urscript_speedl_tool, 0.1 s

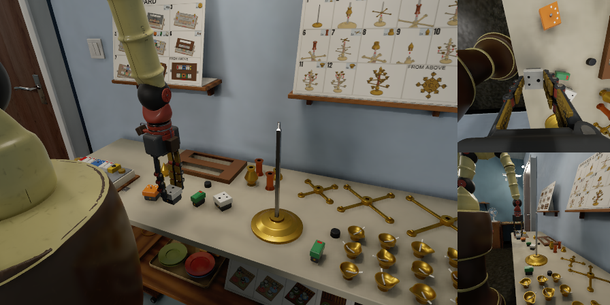R -197 476 747, 0 100 0, 53 0 85, 44. Base. Camera 593, -2 45 89, 100 5 0

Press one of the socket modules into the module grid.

speedl(in_tool([0.184, -0.006, -0.038, -0.02, 0.00, -0.04]), a=5)
rq_move(187)
set_base([0.000, 0.000, 0.00])
